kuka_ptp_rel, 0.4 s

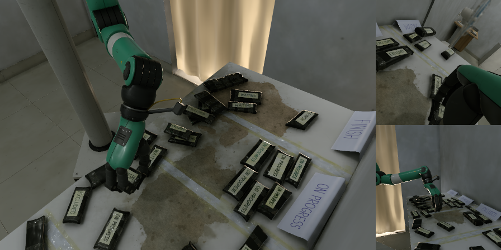R joints 69 18 84 -31 -82 57, 216 -608 84, 0 0 -100, -60 -80 0, 38, tips 22 28 153, 30 86 154, 6 86 154. Camera 363 -977 654, 0 69 -73, 100 -6 -6

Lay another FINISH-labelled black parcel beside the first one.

PTP_REL {A1 -6.29, A2 -2.30, A3 3.46, A4 -0.37, A5 -1.64, A6 0.66}
GRIP(22.8)
